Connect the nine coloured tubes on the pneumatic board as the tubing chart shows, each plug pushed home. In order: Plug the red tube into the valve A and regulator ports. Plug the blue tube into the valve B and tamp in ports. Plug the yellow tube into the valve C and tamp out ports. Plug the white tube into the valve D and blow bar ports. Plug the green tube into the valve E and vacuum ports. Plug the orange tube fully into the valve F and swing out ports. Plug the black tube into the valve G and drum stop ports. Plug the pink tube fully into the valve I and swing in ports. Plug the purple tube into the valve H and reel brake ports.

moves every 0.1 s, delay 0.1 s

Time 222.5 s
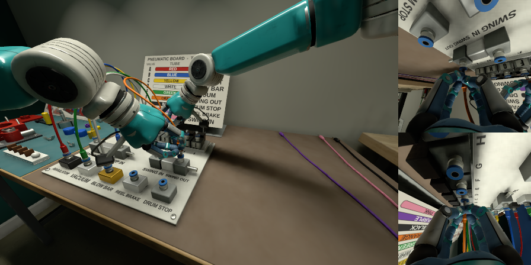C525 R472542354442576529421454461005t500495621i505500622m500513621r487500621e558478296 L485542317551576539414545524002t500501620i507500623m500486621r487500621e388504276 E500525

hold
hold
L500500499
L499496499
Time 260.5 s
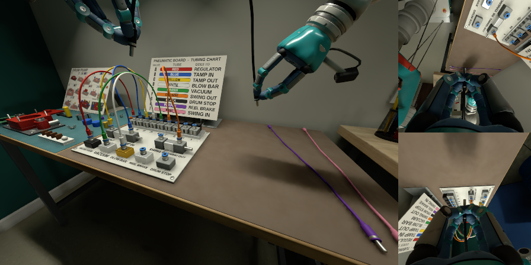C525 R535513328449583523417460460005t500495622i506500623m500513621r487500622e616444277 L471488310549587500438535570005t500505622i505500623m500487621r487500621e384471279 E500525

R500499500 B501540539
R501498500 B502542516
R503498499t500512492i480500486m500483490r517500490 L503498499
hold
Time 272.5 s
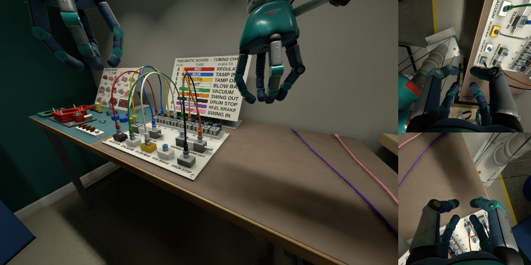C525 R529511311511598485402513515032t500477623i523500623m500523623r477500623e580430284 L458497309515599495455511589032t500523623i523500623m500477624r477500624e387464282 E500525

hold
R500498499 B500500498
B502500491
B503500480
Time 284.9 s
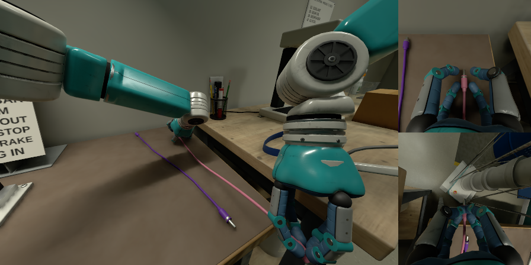C525 R533550272497590456400497502005t500495622i506500623m500513622r486500622e592457293 L477558371464564568541445573029t500523623i523500623m500480622r480500622e446495291 E500525

hold
Lt500496500i495500500m500503501
Lt500496500i494500500m500503501r503500501
Rm499487493r513499493 Lt500496500i494500500m500503501r503500501
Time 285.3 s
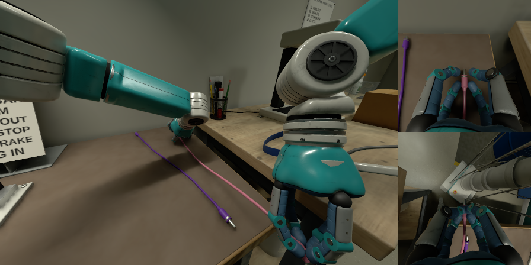C525 R533550272497590456400497502005t500495622i506500623m500513622r486500622e592457292 L477558371464564568541445573022t500518623i518500623m500483623r483500622e446495291 E500525

Rm499487493r513499493 L499501500t500496501i494500500m500498501r499500501
Rm499487493r513499493 Lt500496500i494500499r498500500
Rm499487493r513499493 Lt500495500i494500500
Rm499487493r513499493 Lt500494500i494500500
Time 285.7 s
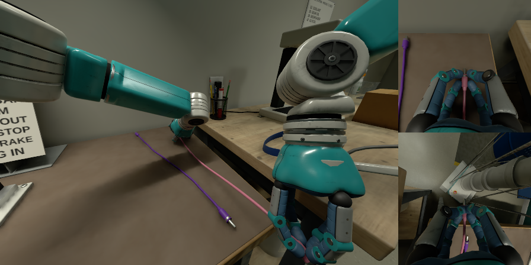C525 R533550272497590456400497502005t500495622i506500623m500513622r486500622e592457292 L477558371464564568541446573016t500514623i511500623m500484623r484500622e446495291 E500525

Rm499487493r513499493 Lt500495500i495500500
Rm499487493r513499493 Lt500495500i494500500
Rm499487493r513499493 Lt500494500
Rm499487493r513499493
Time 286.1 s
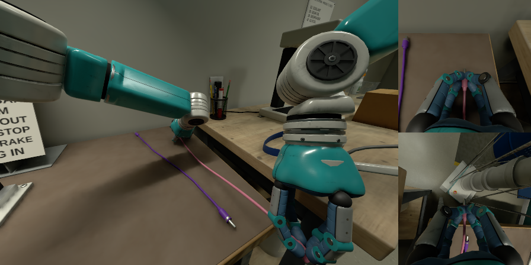C525 R533550272497590456400497502005t500495622i506500623m500513622r486500622e592457292 L477558371464564568541446573011t500508624i507500624m500484623r484500622e446495291 E500525

Rm499487493r513499493 Lt500496497i493500495m500504498r503500499
Rm499487493r513499493 Lt500491493i485500489m500512494r511500495
Rm499487493r513499493 Lt500486489i477500483m500520489r519500490
Rm499487493 Lt500485489i477500483m500520488r520500488
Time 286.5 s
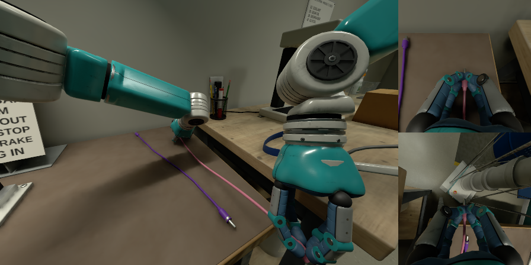C525 R533550272497590456400497502005t500495622i506500623m500513622r486500622e592457292 L477558371464564568541446573007t500507623i505500623m500486622r485500622e446496291 E500525

Rm499487493 Li478500484m500519489r519500489
Rm499487493 Lr518500489
Rm499487493 Lt500486491
Rm499487493
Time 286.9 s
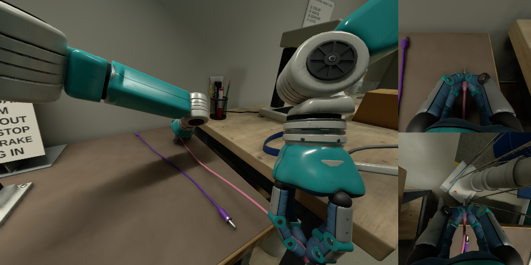C525 R533550272497590456400497502005t500495622i506500623m500513622r486500622e592457292 L477559371464564568541445573005t500506622i504500622m500487621r486500621e446496291 E500525

Rm499487493
R500496499m499487493 L499495498
R500491499m499487493 L500488495
R500486500501500501500m499487493 L503477492500499500500
R500482501m499487493e505485495 L505468489499499498500
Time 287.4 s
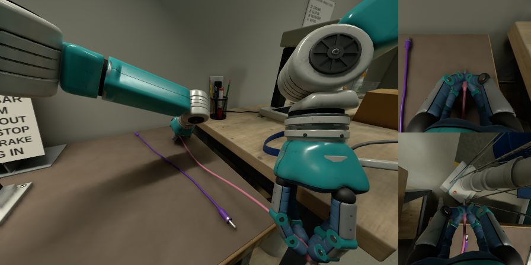C525 R533547272496590456400497502005t500495622i506500623m500513622r486500622e593455291 L478554369464564567540446574005t500506622i504500622m500487621r486500621e444492292 E500525

R501481503503500502500m499487493 L504467489497497495500
R501484506505500503500m499487493 L502470493494495491500e488479505
R501487509506499504500m499487493 L501475497493494488500e490482504
R501490510507499504500m499487493r513499492 L500479499492493487500
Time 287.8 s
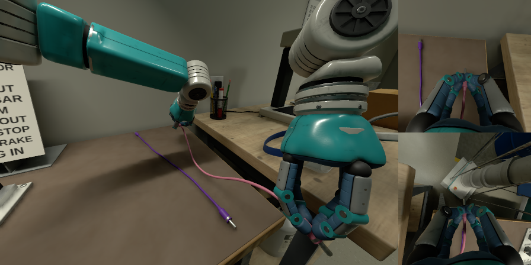C525 R534541275493592462400492501005t500495622i506500623m500513622r486500622e596449289 L479542366468573560529447580005t500506622i504500622m500487621r486500621e438484295 E500525

R500491511508499504500m499487493r513499492 L498481501491493486500
R500491511508499504500m499487493 L497481501491492486500
R501492511508499505500m499487493r513499493 L498481501491492486500
R501492511508500505500m499487493r513499493 L499482500491493485500
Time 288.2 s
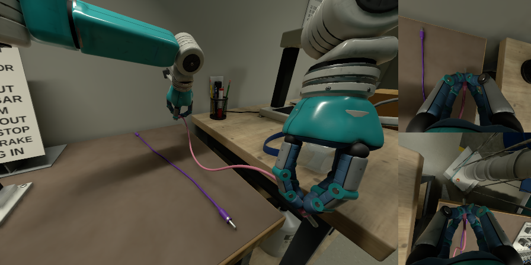C525 R534537280487595473401486498005t500495622i506500623m500513622r486500621e600445286 L479535366479586546508454589005t500506622i504500622m500487621r486500621e435480295 E500525

R501492511508500504500m499487493r513499493 L498482500491493485500
R501492511508499504500m499487493r513499493 L497482500491492486500
R501492511508499505500m499487493r513499493 L497482501492492486500
R501492511508499505500m499487493r513499493 L499482501492493486500
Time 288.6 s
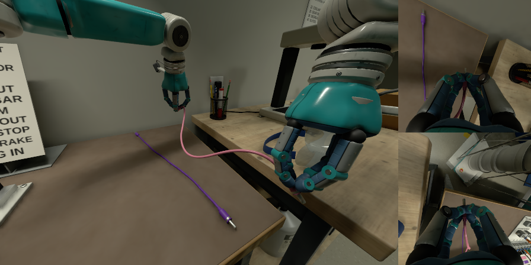C525 R534535286480597484402479495005t500495622i506500623m500513622r486500621e604443283 L478528366495594533489466594005t500506622i504500622m500487621r486500621e432478295 E500525

R501492511508499505500m499487493r513499493 L498482500491493486500
R501491511508499505500m499487493r513499493 L497481500491492486500
R501491511508500504500m499487493r513499493 L497481496492491486500
R501491512508500504500m499487493r513499493e506494493 L496480489492490487500
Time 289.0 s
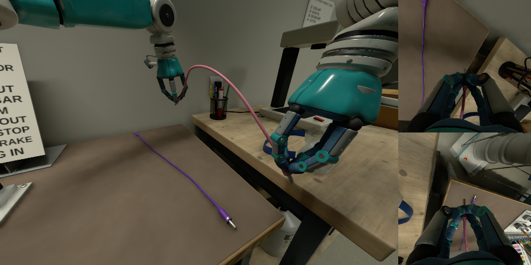C525 R534531291473596495404473491005t500495622i506500623m500513622r486500621e608442279 L478520366512597521472483594005t500506622i504500622m500487621r486500621e429476296 E500525

R500491514508499505500m499487493r513499493e507496493 L494479479493489488500
R501490517508499505500m499487493r513499493e508498493 L492477469494487489500
R501489518508499505500m499487493r513499494 L491476461494486490500
R501489519508499505500m499487493r513499494 L490476458494485491500
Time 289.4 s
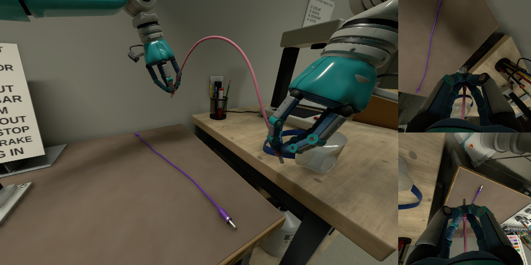C525 R534527299466594506407467486005t500495622i506500623m500513622r486500622e612440276 L475511354525595516453498588005t500506622i503500622m500487621r486500621e413476294 E500525

R501489519508499504500m499487493r513499493 L490476457494485492500e461498489
R501489519509499504500 L491475456494485491500
R501489519509499505500t500505497i491500494m500492496r507500496 L491474456494485491500
R501489519508498505500 L491474456494485491500
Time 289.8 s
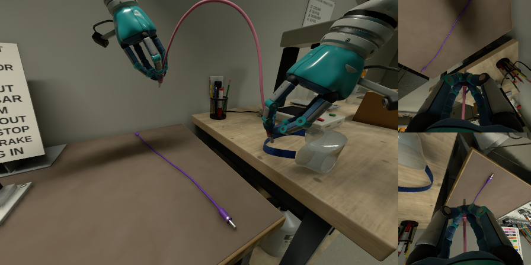C525 R534523308460590517409463480005t500495622i506500623m500513622r486500622e615441274 L471500335534593515435512575005t500506622i503500622m500487621r486500621e397476288 E500525

R502489519508499505500 L491475456494485491500
R502489519508499505500 L491475457494484491500
R501489518508499505500i490500495 L491475458494485492500
R500489518508499505500e503500498 L492476461494486492500
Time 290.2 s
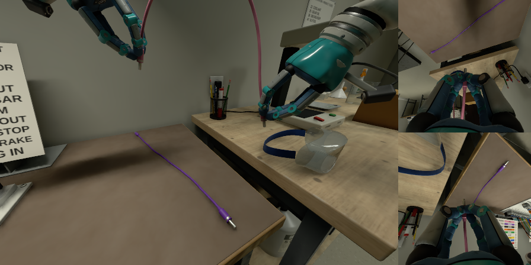C525 R535519317453584526413459474005t500495622i507500622m500513622r485500622e618442273 L467490317542589517422526556005t500506622i503500622m500487621r486500621e386474281 E500525

R500491515507499504500 L494480468495489493500
R500493511505499502500 L495486476497492495500
R501495506503500501500 L497491485498495497500
R501497502
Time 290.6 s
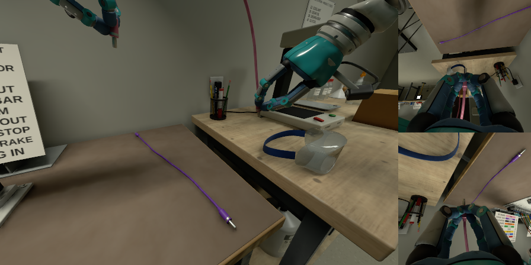C525 R535517322449580532415458470005t500495622i507500623m500513622r485500622e619443272 L465485306547586519417535544005t500506622i503500622m500487621r486500621e380472277 E500525

hold
hold
hold
hold
